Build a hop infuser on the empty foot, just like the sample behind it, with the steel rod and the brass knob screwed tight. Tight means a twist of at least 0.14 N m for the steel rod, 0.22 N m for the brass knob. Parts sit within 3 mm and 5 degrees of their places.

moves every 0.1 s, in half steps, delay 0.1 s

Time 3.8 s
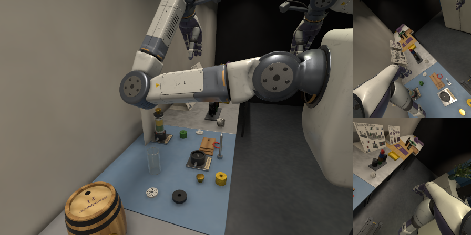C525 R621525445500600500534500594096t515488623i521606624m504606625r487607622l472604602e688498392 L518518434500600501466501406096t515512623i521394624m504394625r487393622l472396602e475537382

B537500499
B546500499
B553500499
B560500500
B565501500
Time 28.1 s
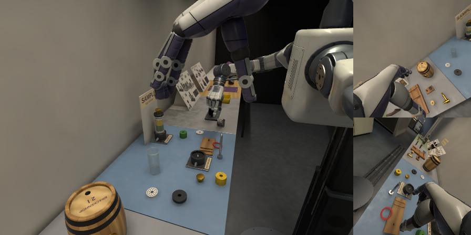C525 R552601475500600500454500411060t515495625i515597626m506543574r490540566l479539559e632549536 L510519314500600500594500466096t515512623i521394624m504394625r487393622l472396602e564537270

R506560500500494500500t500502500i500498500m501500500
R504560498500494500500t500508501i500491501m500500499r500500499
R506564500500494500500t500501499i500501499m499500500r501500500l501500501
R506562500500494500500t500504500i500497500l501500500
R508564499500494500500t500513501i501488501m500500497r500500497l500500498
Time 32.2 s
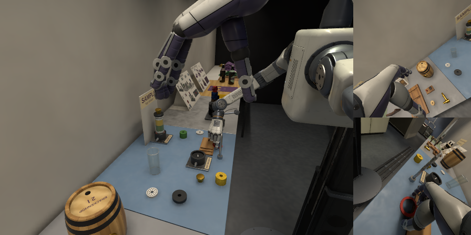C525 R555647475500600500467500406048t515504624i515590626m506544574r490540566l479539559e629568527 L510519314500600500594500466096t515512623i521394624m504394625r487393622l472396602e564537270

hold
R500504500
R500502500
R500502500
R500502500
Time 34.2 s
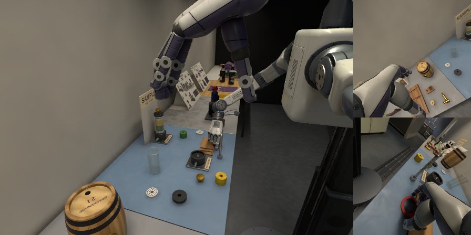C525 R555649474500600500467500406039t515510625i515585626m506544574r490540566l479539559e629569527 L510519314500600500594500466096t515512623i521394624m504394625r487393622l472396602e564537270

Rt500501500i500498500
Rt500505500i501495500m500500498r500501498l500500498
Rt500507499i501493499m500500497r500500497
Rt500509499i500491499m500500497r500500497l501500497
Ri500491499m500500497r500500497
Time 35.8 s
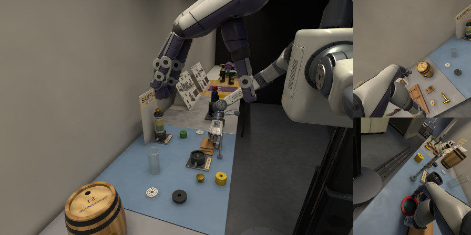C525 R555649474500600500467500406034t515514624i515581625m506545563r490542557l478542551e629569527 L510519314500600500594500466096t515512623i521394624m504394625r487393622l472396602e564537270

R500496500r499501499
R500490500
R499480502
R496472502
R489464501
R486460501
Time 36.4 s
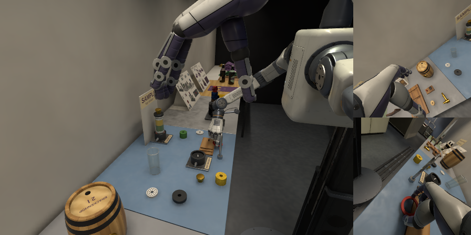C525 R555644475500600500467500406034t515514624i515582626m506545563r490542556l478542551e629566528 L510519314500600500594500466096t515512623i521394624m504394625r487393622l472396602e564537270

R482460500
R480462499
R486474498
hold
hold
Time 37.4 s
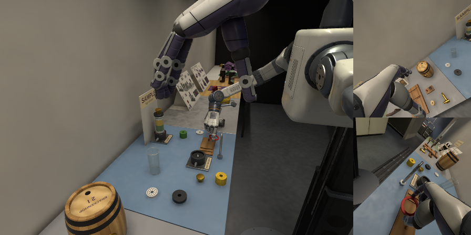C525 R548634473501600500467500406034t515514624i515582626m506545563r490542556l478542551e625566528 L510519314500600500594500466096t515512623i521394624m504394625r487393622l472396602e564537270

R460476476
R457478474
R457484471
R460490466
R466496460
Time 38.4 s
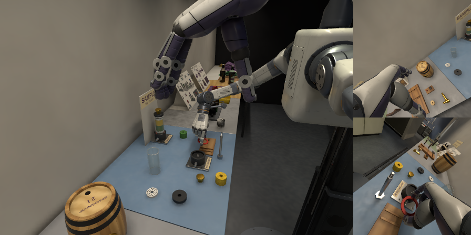C525 R530629454501600500467500406034t515514624i515582626m506545563r490542556l478542551e604573518 L510519314500600500594500466096t515512623i521394624m504394625r487393622l472396602e564537270

R473504451e463510476
R477504456
R480506459
R484510460499502502500
R487514466t501508499r500501500
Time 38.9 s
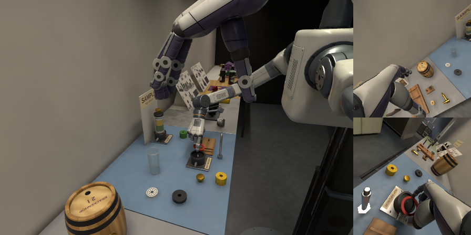C525 R524631442500600500466500406034t515514624i515582626m506545563r490542556l478542551e596576512 L510519314500600500594500466096t515512623i521394624m504394625r487393622l472396602e564537270

R492512475
R495508488
hold
hold
hold
R501502498
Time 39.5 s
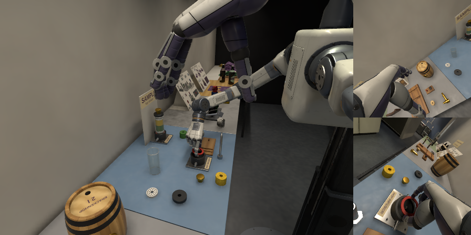C525 R523632439500600500466500406034t516514624i515581626m506545563r490543556l478542551e594578509 L510519314500600500594500466096t515512623i521394624m504394625r487393622l472396602e564537270

R501506498
R501508498
R502508501
R503508500
R502510501
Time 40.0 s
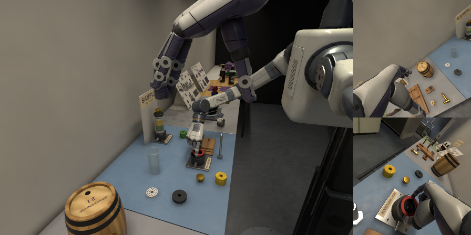C525 R523634439500600500466500406034t516514624i515581626m506545563r490543556l478542551e595578509 L510519314500600500594500466096t515512623i521394624m504394625r487393622l472396602e564537270

R502508501
R502506501
hold
R500502500
R500502500
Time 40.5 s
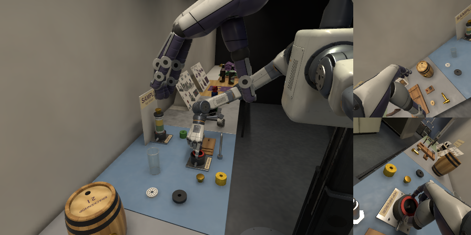C525 R523636439500600499466500406034t516514624i515581626m506545563r490543556l478542551e595579509 L510519314500600500594500466096t515512623i521394624m504394625r487393622l472396602e564537270

hold
R500504500
R500500500
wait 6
R498500499
R496502499
hold
R497504500
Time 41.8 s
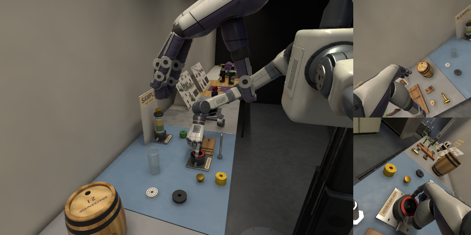C525 R523636439500600499466500406034t516514624i515581626m506545563r490543556l478542551e595579508 L510519314500600500594500466096t515512623i521394624m504394625r487393622l472396602e564537270

R497504500
R500500500
R499500502
hold
hold
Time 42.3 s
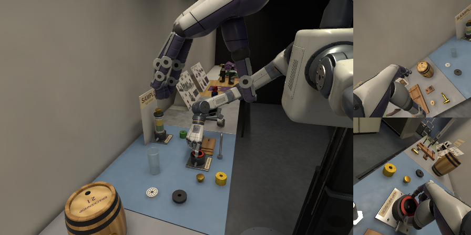C525 R522636439500600500466500406034t516514624i515581626m506545563r490543556l478542551e595579508 L510519314500600500594500466096t515512623i521394624m504394625r487393622l472396602e564537270

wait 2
Rt500507500i500493500
Rt500502500i500498500
Rt500499500i500501500
Rt500497500i500503500
Rt500495500i500505500
Rt500493500i500505500m500499505r500498503l501498502
Rt499495500i500503500m500498507r500497504l501497503
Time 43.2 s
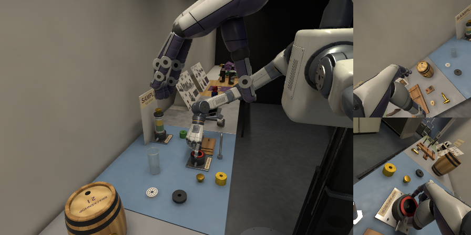C525 R522636439500600500466500406040t516510624i515586626m506545563r490543556l478542551e595579508 L510519314500600500594500466096t515512623i521394624m504394625r487393622l472396602e564537270

Rm500498508r500498506l500498505
Rm500500506
Rm500501504l500500503
R500498500m500501503r500500502
R500490500r500500502l501500502
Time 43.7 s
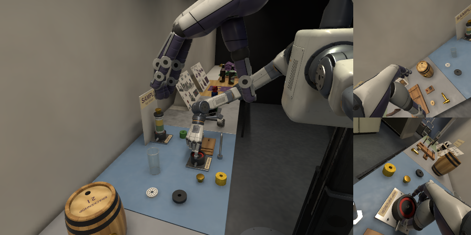C525 R522636439500600500466500406045t515506624i515588626m506543573r490540563l478539557e595579508 L510519314500600500594500466096t515512623i521394624m504394625r487393622l472396602e564537270

R500478500r500500502
R500464500r500500502l500500502
R500458503
R502470501r500500501l500500501
hold
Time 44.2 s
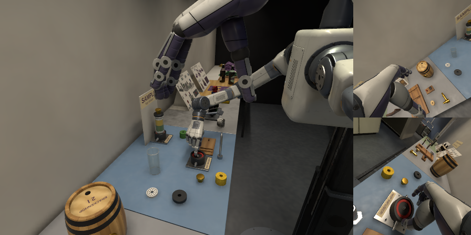C525 R522628439500600500466500406045t515506624i515588626m506544574r490540566l479539559e594576510 L510519314500600500594500466096t515512623i521394624m504394625r487393622l472396602e564537270

hold
hold
R500488500t500503500i500499500
R500476500500502500500t500507500i500494500m500500498r500500498l500500498
R502462501502504501500t500501500i500499500m499500500r500500501l501500500
R507456501502506501500t500506500i500495500m500500499r500500499l500500499
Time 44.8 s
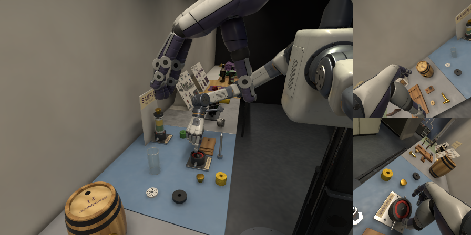C525 R523625439500600500465500406039t515510624i515584626m506544573r490540565l479539559e594575512 L510519314500600500594500466096t515512623i521394624m504394625r487393622l472396602e564537270

R510452503500506500500t500501500i500499500m500500501r500500501l500500501
R515452505500506500500t500506500i500494500m501500499r500500499l500500499
R516458506501508498500t501500500i500499500m500500501r500500501l500500501
R519466506501510498500t500505500i500494500m500500499r500500499l500500499
R525470505500512500500t500501500i500498500m500500501r500500501l500500501
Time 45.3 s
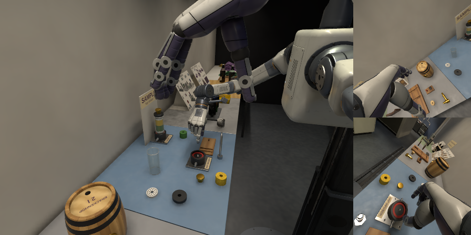C525 R526613440500600501459501409034t515513624i515580626m506543574r490540566l479539559e596571516 L510519314500600500594500466096t515512623i521394624m504394625r487393622l472396602e564537270

R530472507500514500500t500506499i500493499m500500498r500500498l500501499
R542474509498514499500t500501500i500500499m500500501r500500501l500500501
R549478513498516499500t500499500i500499500
R552482513500516500500t500500501
R553486511500516500500t499500500i500501500
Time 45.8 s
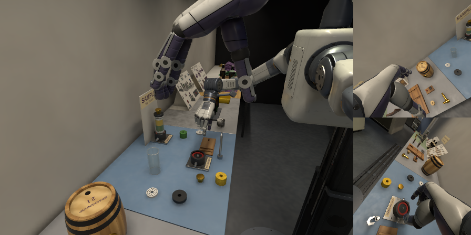C525 R536606442500600500448500415029t515516624i515577625m506543574r490540566l478539560e605569522 L510519314500600500594500466096t515512623i521394624m504394625r487393622l472396602e564537270

R551492512500514500500t500505500i500495500m500500499r500500499l500500499
R546500513501514498500t500504500i500497500m500500501r501500500l501500500
R543508511501514498500t500504500i500496500m500500499r500500499l500500499
R539514507500512500500m500500501r500500501l500500501
R530516505500508500500t500504499i500495499m500500499r499500500l500500499
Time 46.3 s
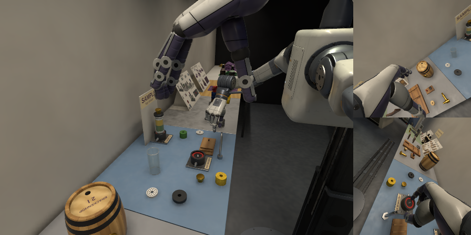C525 R548606445500600501437500423022t515521624i515573625m506543574r490540565l479539559e617568526 L510519314500600500594500466096t515512623i521394624m504394625r487393622l472396602e564537270

R520512504500506500500t500501500i500499500m500500501r500500501l500500501
R512508502t500499500i500501500
hold
Rt500499500
hold
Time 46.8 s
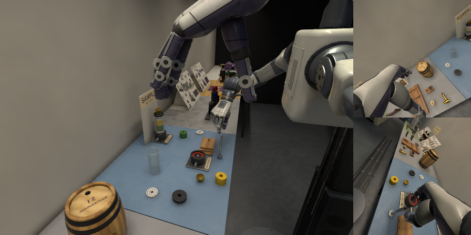C525 R552608446500600501434500425022t515521624i515573625m506543575r490540566l478539560e621568527 L510519314500600500594500466096t515512623i521394624m504394625r487393622l472396602e564537270

hold
R500504500t500503500i500498500m500500499r500500499l500500499
R502508501t500507499i500494499m500500497r500500497l501500498
R503514503498500499500t500502500i500499500m500500499r500500499l501500500
R503518503t500505499i500495499m500500499r500500499l500500499
R503520503t500500501i500500501m500500502r500500501l500500501
R502520501t500504499i500495499m500500499r500500499l500501499
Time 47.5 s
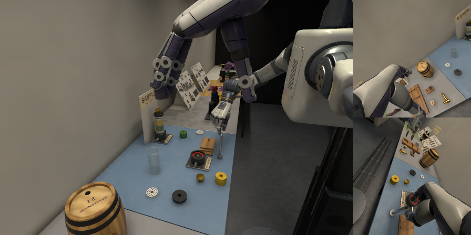C525 R552611447500600500434500425014t515527624i515568625m506543573r490540565l479539559e622568526 L510519314500600500594500466096t515512623i521394624m504394625r487393622l472396602e564537270

R499520502t500499500i500500501m500500501r500500501l500500501
R500522500
R500524500t500503500i500498500r500500501l500499500
R500522500t500498501i500499500l501500500
R500518500t500499501l500501500
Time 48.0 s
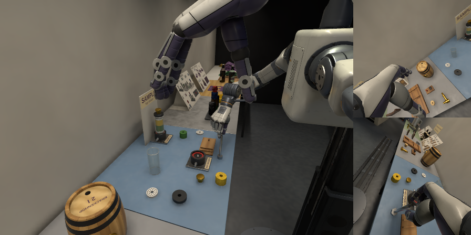C525 R552617447500600500434500425012t515528624i516567625m506543574r490540566l479539559e623570526 L510519314500600500594500466096t515512623i521394624m504394625r487393622l472396602e564537270

R498512499
hold
R500502500
Rl500499500
hold
hold
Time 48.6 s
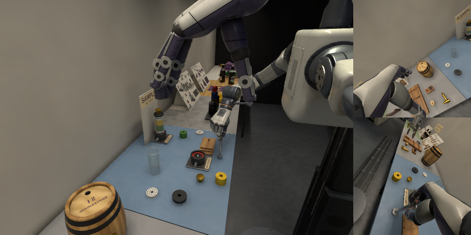C525 R552619447500600500434500425014t515526625i516567626m506543574r490540566l479539560e624571525 L510519314500600500594500466096t515512623i521394624m504394625r487393622l472396602e564537270

Rt500506500i500495500
hold
Rt500506500i500494500
Rt500505500i500494500
Rt500505500i500494500
Rt500505500i501494500
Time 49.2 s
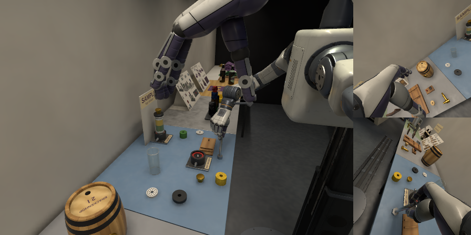C525 R552619447500600500434500425003t515534625i516560626m506543574r490540566l478539560e624571525 L510519314500600500594500466096t515512623i521394624m504394625r487393622l472396602e564537270

Rt500502499i500498499
Rt501508497i502491497m500500499r500500499l500500499
Rt502516494i503484493m500500497r500500497l501500497
Rt502521492i504480492
Rm500500497r500500497l501501497
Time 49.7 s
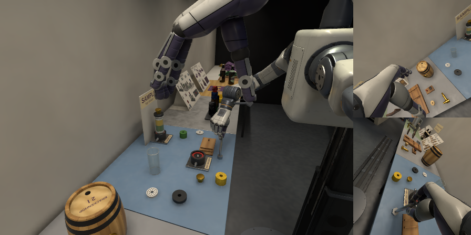C525 R552619447500600500434500425000t515536624i517557625m506543572r490540564l479539558e624571525 L510519314500600500594500466096t515512623i521394624m504394625r487393622l472396602e564537270

Rm500500497r500500497l501501497
Rt504519493i497481491m500500497
Rt508518493m500500497r500500497l500500498
Rt511510497i495487494m500500497l500500498
R500498500t510505499i493493497m500500497r500501497l500500498
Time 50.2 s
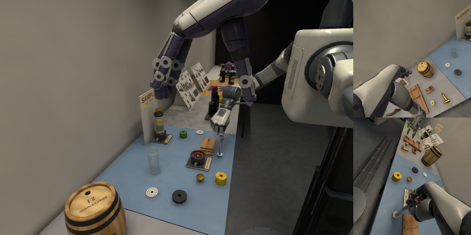C525 R552619447500600500434500425000t509540623i524554625m506543567r490540560l479540554e624571525 L510519314500600500594500466096t515512623i521394624m504394625r487393622l472396602e564537270

R500494500m500500497l500501498
R500488500t509509498i498491497m500501498
R500480500t505510497i501491497m500501498r499501499
R500476500
R500470500t500510497m500501499r500501499l500501499
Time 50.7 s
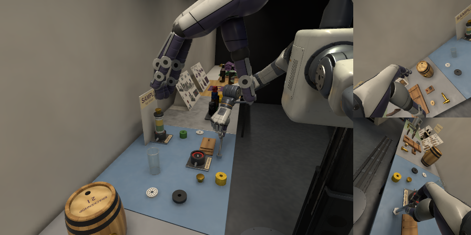C525 R552616447500600500434500425000t519536624i516557626m506544563r490541557l479541552e623570526 L510519314500600500594500466096t515512623i521394624m504394625r487393622l472396602e564537270

R498468499t499512496i501488496r500501499
R493468499t499514495i502486495
R488468498t500516494i503484494r500501499
R484468494t500518494i503482493
R481470494t501519493i504480492
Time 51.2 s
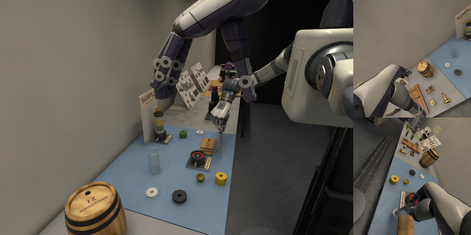C525 R551608446500600500434500425000t518536624i516557626m507545563r490542556l478542551e619568526 L510519314500600500594500466096t515512623i521394624m504394625r487393622l472396602e564537270

R475472495
R473478495i502480491
R471484494i497479490
R470490493t506518493
R470492493i503481492
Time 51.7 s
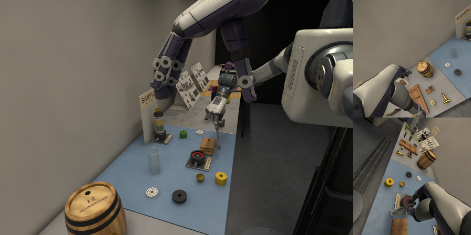C525 R544603445500600500434500425000t515536624i516557626m507545563r490543556l478542551e612569524 L510519314500600500594500466096t515512623i521394624m504394625r487393622l472396602e564537270

R468494491
R468496491
R467496490
R467496490t501519493
R465496491
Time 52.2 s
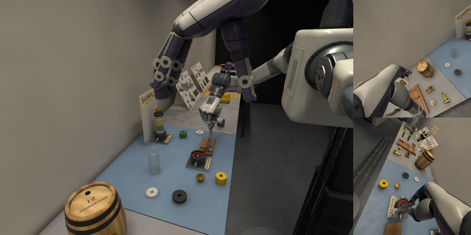C525 R536601443500600500434500425000t518536624i517557626m507545563r490543556l478542551e604570521 L510519314500600500594500466096t515512623i521394624m504394625r487393622l472396602e564537270

R465496491
R468496491500502500500
R471500488500506500500
R471502491500510500500
R475506492500512500500e483502489
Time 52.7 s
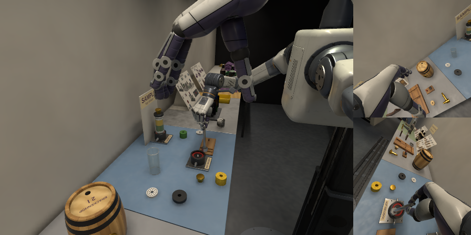C525 R528601440501600500432500426000t517536624i517557626m507545563r490543556l478542551e597571517 L510519314500600500594500466096t515512623i521394624m504394625r487393622l472396602e564537270

R478508495500512503500
R484508497500510503500
R488508498500508500500
hold
hold
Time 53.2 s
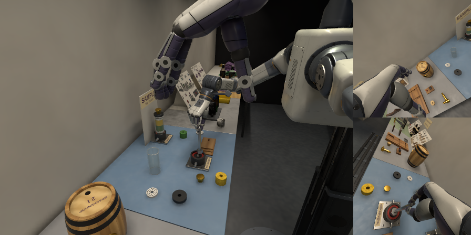C525 R523603439500600500426500433000t517536624i517557626m507545563r490543556l478542551e595572515 L510519314500600500594500466096t515512623i521394624m504394625r487393622l472396602e564537270

hold
R497500500
R496502502500500503500
R494502500
R496502499
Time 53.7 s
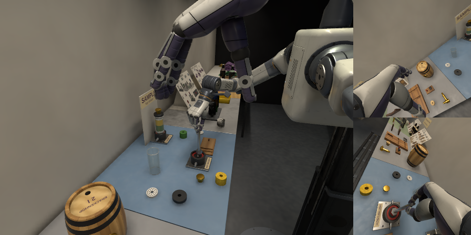C525 R522604439499600500426499433000t517536624i517557626m507545563r490543556l478542551e595572514 L510519314500600500594500466096t515512623i521394624m504394625r487393622l472396602e564537270

R496502499502500501500
R496502499
R497502500
R499502502
R499504502
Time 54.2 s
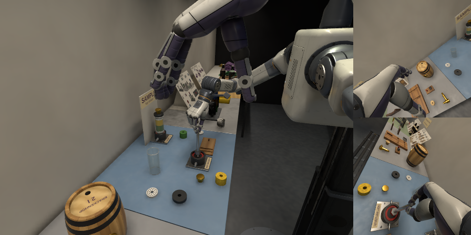C525 R521604439499600501426499433000t517536624i517557626m507545563r490543556l478542551e595572514 L510519314500600500594500466096t515512623i521394624m504394625r487393622l472396602e564537270

R499504502
R500504500
R501504498
hold
hold
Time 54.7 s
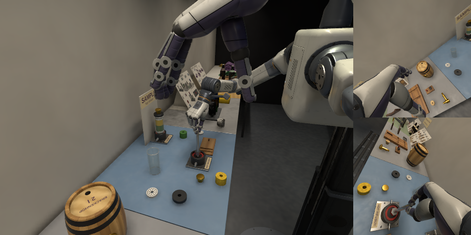C525 R521605439499600501426499433000t517536624i517557626m507545563r490543556l478542551e595573514 L510519314500600500594500466096t515512623i521394624m504394625r487393622l472396602e564537270

hold
hold
R502500501
R503500500
R503500500
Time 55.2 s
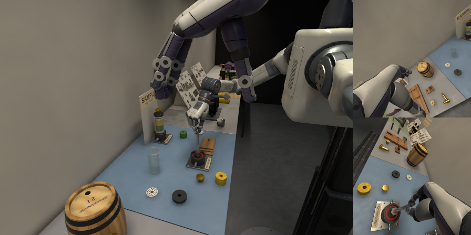C525 R521606439499600501426499433000t517536624i517557626m507545563r490543556l478542551e595573514 L510519314500600500594500466096t515512623i521394624m504394625r487393622l472396602e564537270

R503500500
Rt500519492i502480491
hold
hold
hold
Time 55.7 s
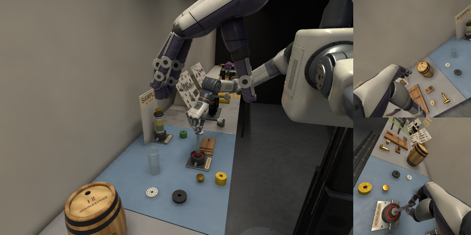C525 R522606439499600501426499433000t516536624i516557625m507545563r490543556l478542551e595573514 L510519314500600500594500466096t515512623i521394624m504394625r487393622l472396602e564537270

hold
R500500500
R502502501
hold
R502504501
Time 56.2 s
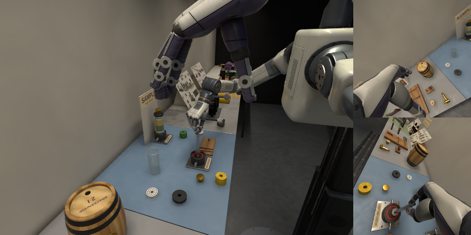C525 R522606439499600501426499433000t516536624i516557625m507545563r490543556l478542551e596573514 L510519314500600500594500466096t515512623i521394624m504394625r487393622l472396602e564537270

hold
R499504502
R500500500
hold
hold
hold
